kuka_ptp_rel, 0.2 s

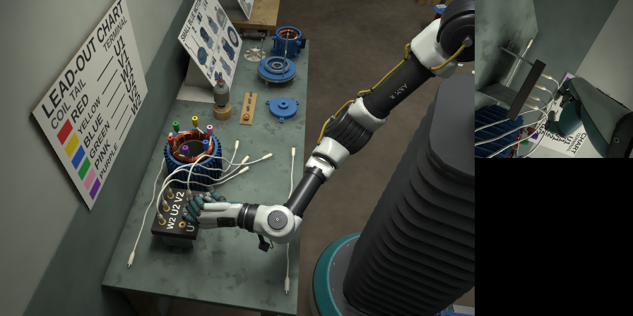R joints 3 26 67 -64 -71 24, 346 -616 159, -48 -86 -14, 87 -49 5, 13, tips 17 28 107, 17 67 108, 6 44 74, -9 40 66, -21 39 60. Torso joints 458. Base. Camera 752 -300 911, -58 -28 -77, -44 90 0

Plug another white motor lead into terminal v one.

PTP_REL {A1 0.09, A2 -0.13, A3 0.81, A4 0.13, A5 -0.41, A6 -0.84}
